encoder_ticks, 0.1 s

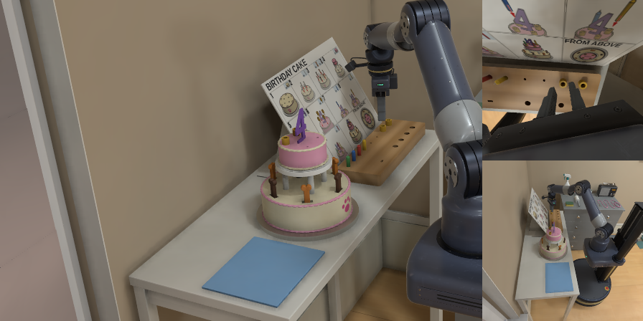R joints 49 53 52 0 75 -70, 447 -446 923, 0 0 -100, 36 -93 0, 26. Torso joints 464. Base. Camera -323 1450 1740, 50 -76 -41, -85 -51 -11
2607,2652,2637,2048,2905,1249,26,464,0,0,2048

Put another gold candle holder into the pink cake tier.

2609,2660,2651,2047,2881,1247,26,465,0,0,2048
